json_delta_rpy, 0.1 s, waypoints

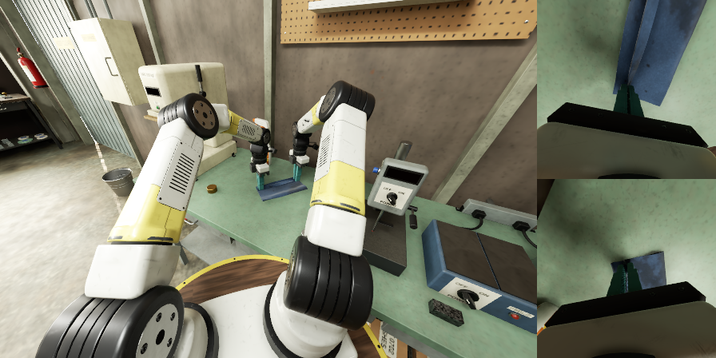R 678 -363 24, 0 0 -100, -99 -16 0, 8. L 652 -163 24, 0 0 -100, -99 -16 0, 2. Camera -49 -24 569, 79 -20 -57, -25 -97 0

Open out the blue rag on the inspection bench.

{"right": {"position": {"x": -0.5, "y": 0.2, "z": 0.8}, "rotation": {"roll": 0.0, "pitch": 0.3, "yaw": -0.2}, "grip": 0.36}, "left": {"position": {"x": -0.3, "y": -0.2, "z": -0.2}, "rotation": {"roll": 0.2, "pitch": 0.0, "yaw": -0.6}, "grip": 0.37}}
